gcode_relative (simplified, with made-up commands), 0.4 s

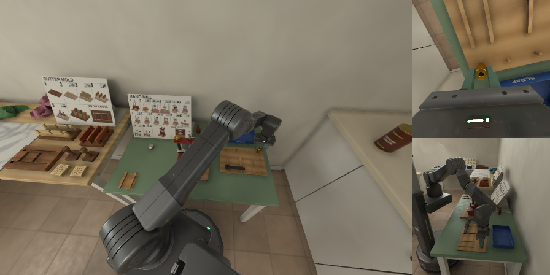R -187 -677 49, 0 0 -100, 97 26 0, 27. Base. Head -61 50. Camera -135 -71 775, 31 -56 -77, -88 -48 0

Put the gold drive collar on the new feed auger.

G91 G1 X1.2 Y1.2 Z25.0 A0.1 B-0.1 C0.0 S1.0
